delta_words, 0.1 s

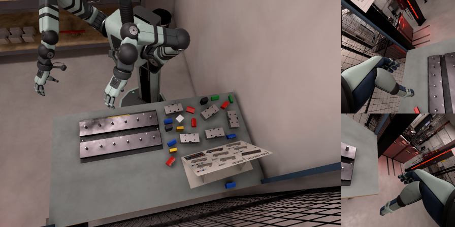R -563 950 561, 0 100 0, -54 0 -84, 81, tips 13 -10 103, 18 89 104, 3 90 105, -11 90 102. L -166 727 397, 0 100 0, 54 0 84, 70, tips 13 2 105, 18 -81 106, 3 -80 105, -10 -81 102. Base. Camera 2129, 7 91 41, 100 -8 0

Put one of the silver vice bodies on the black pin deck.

R left 1 away 1 tipaway 0 L left 1 away 1 tipaway 0 close 1t500500500i500500499m500500500r500500500 B499503507
